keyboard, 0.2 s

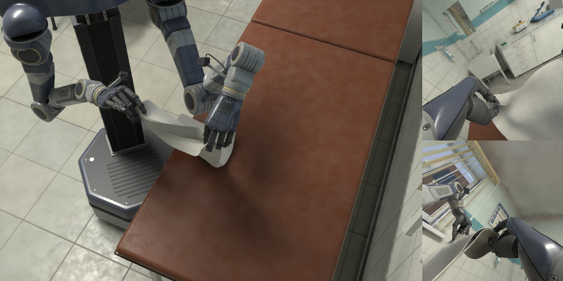R -187 978 769, 71 22 -67, 16 -98 -15, 0, tips 21 57 118, 21 71 124, 4 42 122, -12 54 120, -28 103 103. L -1 988 691, -21 96 -17, 33 23 91, 5, tips 14 -35 123, 21 -48 125, 4 -62 123, -13 -49 122, -27 -49 109. Camera 2073, 0 82 57, 100 0 0

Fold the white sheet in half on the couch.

R> d1 r42 k1 l1 ring 0 -1 0 L> r42 k2 j1 x4 thumb 0 -1 -1 index 0 1 0
